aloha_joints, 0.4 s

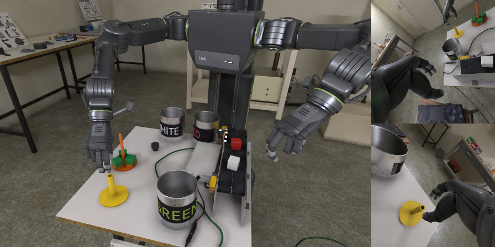R joints 90 21 -115 62 97 -32 9, 672 -85 788, -1 0 -100, 83 55 -1, 42, tips 13 12 105, 20 66 106, 5 67 105, -8 33 55, -18 33 51. L joints 109 70 -114 93 111 -48 -25, 548 340 902, 0 0 -100, -77 64 0, 44, tips 13 -11 104, 20 -68 106, 5 -68 105, -8 -34 55, -19 -34 49. Torso joints 622. Base. Camera 1010 344 1196, -77 -42 -48, -48 87 2
[1.895, 1.219, -1.991, 1.618, 1.938, -0.845, -0.443, 0.55, 0.013, -0.011, 0.104, 0.020, -0.068, 0.106, 0.005, -0.068, 0.105, -0.008, -0.034, 0.055, -0.019, -0.034, 0.049, 1.570, 0.373, -2.001, 1.087, 1.689, -0.554, 0.150, 0.53, 0.013, 0.012, 0.105, 0.020, 0.066, 0.106, 0.005, 0.067, 0.105, -0.008, 0.033, 0.055, -0.018, 0.033, 0.051, 0.622, 0.000, 0.000, 0.000]

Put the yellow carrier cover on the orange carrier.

[1.895, 1.219, -1.991, 1.618, 1.939, -0.845, -0.444, 0.55, 0.013, -0.010, 0.104, 0.020, -0.068, 0.106, 0.005, -0.068, 0.105, -0.009, -0.034, 0.055, -0.018, -0.034, 0.049, 1.489, 0.339, -1.971, 0.999, 1.704, -0.524, 0.059, 0.53, 0.013, 0.011, 0.105, 0.020, 0.067, 0.106, 0.005, 0.067, 0.105, -0.009, 0.034, 0.055, -0.018, 0.033, 0.050, 0.622, 0.000, 0.000, 0.000]
